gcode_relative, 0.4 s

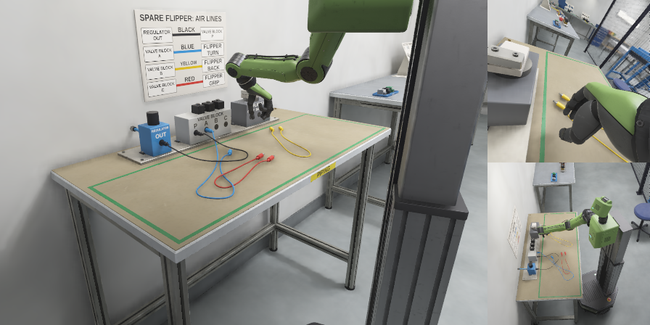R 413 -513 925, 12 -6 -99, -75 -65 -5, 26, tips 15 26 125, 24 67 125, 6 68 125, -10 41 66. Base. Camera -5 714 1245, 34 -87 -37, -93 -36 -1

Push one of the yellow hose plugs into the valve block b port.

G91 G1 X-23.2 Y-20.7 Z-6.7 A-2.1 B1.9 C-0.7 S26.4
